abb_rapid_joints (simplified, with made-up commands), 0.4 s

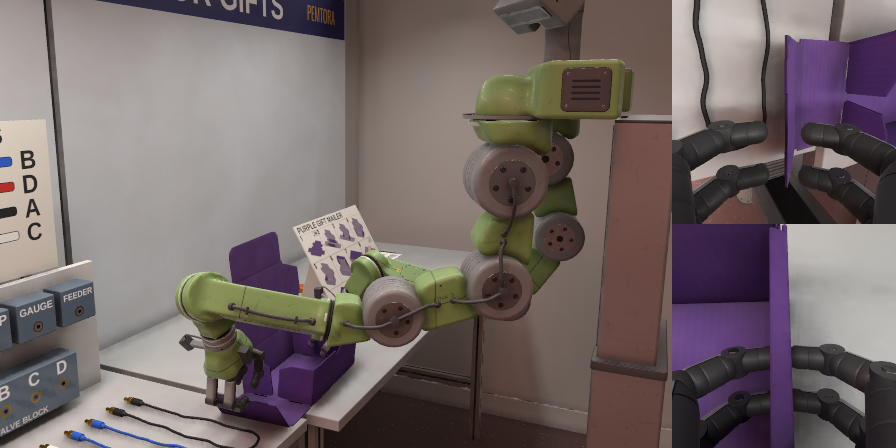R joints -13 -13 35 82 149 86 -105, 566 -110 21, 52 2 -85, 5 -100 0, 4, tips 18 -10 130, 18 10 130, -18 10 130, -18 -11 128. L joints 25 2 59 40 154 139 -160, 526 284 87, 5 -46 -89, 2 -89 46, 22, tips 18 19 131, 18 -19 130, -18 -19 131, -18 19 130. Torso joints 718. Base. Camera -127 1230 635, 43 -88 -20, -90 -44 0
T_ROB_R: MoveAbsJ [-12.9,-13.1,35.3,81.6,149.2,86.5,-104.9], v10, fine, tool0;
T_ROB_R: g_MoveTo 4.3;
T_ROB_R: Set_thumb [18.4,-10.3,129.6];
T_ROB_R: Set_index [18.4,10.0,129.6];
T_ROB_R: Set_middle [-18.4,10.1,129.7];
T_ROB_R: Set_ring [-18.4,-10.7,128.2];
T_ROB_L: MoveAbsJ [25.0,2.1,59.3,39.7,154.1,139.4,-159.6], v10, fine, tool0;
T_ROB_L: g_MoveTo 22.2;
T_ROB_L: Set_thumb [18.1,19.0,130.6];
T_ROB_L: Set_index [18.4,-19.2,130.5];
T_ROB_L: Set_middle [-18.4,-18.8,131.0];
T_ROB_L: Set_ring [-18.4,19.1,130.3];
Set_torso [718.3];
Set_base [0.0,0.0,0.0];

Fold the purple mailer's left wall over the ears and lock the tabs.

T_ROB_R: MoveAbsJ [-13.0,-13.4,34.7,81.8,149.5,84.9,-103.8], v10, fine, tool0;
T_ROB_R: g_MoveTo 0.0;
T_ROB_R: Set_thumb [18.4,-3.0,124.9];
T_ROB_R: Set_index [18.4,-1.2,122.9];
T_ROB_R: Set_middle [-18.4,-1.0,122.7];
T_ROB_R: Set_ring [-18.4,-2.0,123.3];
T_ROB_L: MoveAbsJ [24.7,0.5,57.9,41.3,155.9,137.2,-158.8], v50, fine, tool0;
T_ROB_L: Set_thumb [18.1,18.9,130.6];
T_ROB_L: Set_index [18.4,-19.1,130.6];
T_ROB_L: Set_middle [-18.4,-18.5,131.2];
T_ROB_L: Set_ring [-18.4,18.7,130.3];
